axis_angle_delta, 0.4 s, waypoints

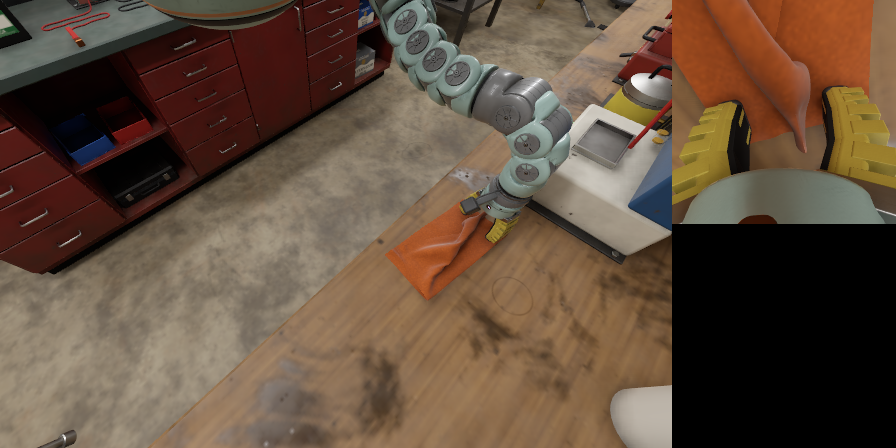R 506 -303 15, -3 4 -100, -53 85 4, 52. Camera 202 -629 522, -1 52 -85, 100 2 0

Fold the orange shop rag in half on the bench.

position: -0.1 -0.1 -0.4; rotation: 0.89 0.43 -0.11 1.6; gripper: 5.1
